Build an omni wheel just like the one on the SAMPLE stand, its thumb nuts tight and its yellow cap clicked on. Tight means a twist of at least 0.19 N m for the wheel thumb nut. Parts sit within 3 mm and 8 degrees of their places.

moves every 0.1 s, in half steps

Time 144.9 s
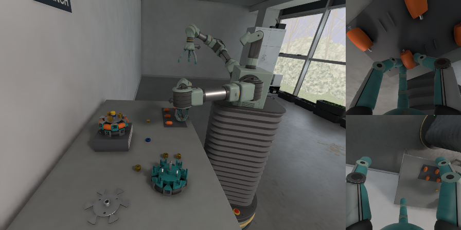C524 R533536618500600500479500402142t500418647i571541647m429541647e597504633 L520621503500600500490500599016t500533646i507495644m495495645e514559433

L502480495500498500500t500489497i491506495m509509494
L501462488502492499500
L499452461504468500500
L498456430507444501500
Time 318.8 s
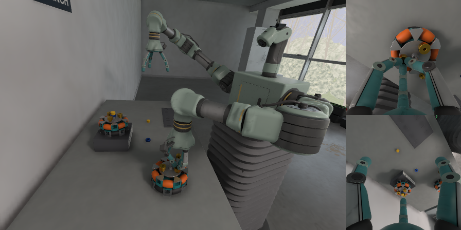C524 R472537491500600500540500408142t500418647i571541647m429541647e521504535 L509601366500600500403500525006t500512647i509494646m492494646e566537324

L504506498500652500500
L502506499500652500500m497498502
L502506499500652500500
L502506499500652500500
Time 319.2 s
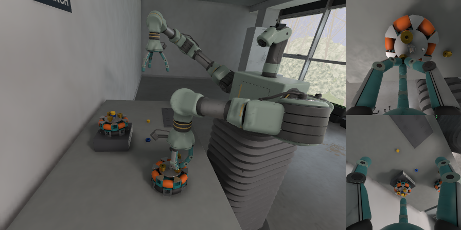C524 R472536492500600500540500408142t500418647i571541647m429541647e521504535 L509601366500600500458500591006t500511646i509494646m492494646e566533325

L504506498500652500500i504502502m496498502
L504506498502652499500
L504506498502654499500
L504506498502654499500m496498502
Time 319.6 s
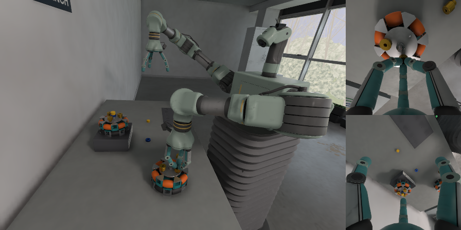C524 R472537492500600500540500408142t500418647i571541647m429541647e521504535 L509601366500600500544500590006t500511646i509494646m491494646e566529326

L504506500500652500500
L504506500500644500500i505501502
L504506500500602500500
L504506500502556499500
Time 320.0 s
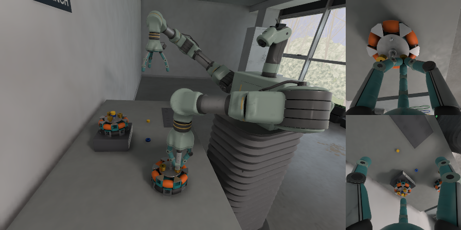C524 R472537491500600500540500408142t500418647i571541647m429541647e521504535 L509601366500600500592500540005t500511646i509495646m491495646e566527327

Li506501502
Lt500500501m496497502
hold
hold
L504496498t500501500
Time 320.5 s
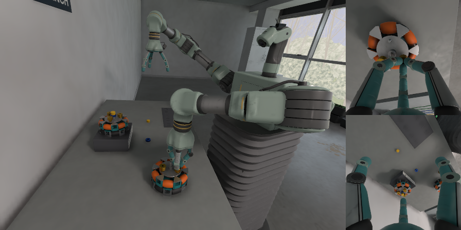C524 R472536492500600500540500408142t500418647i571541647m429541647e521504535 L509601366500600501595500532005t500510647i510495647m490494647e566527327

L504488498500494500500m496498502
L504488498500452500500
L504490500500404500500i500499500m500501500e500514496
L504494500500368500500i497499499m502502499
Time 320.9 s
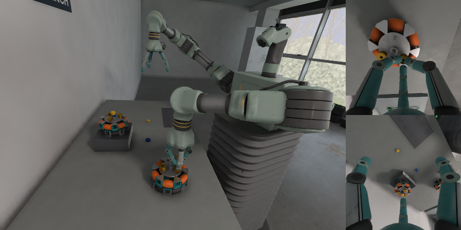C524 R472537491500600500540500408142t500418647i571541647m429541647e521504535 L509600366500600500579500562011t500511647i513495648m487493648e566527326

L504496500500354500500i496499498m503502498
L504498498500352500500
L502498499500352500500
L504498498500352500500i499500500
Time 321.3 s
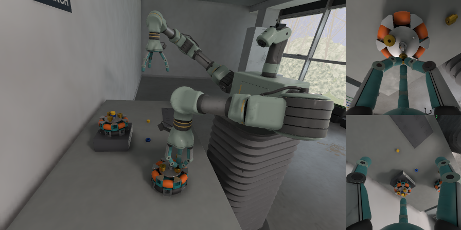C524 R472537491500600500540500408142t500418647i571541647m429541647e521504535 L509600366500600500503500600007t500511647i510495646m490494646e566530325

L504498498500350500500
L504498498500350500500
L504498500500350500500
L503498501500352500500
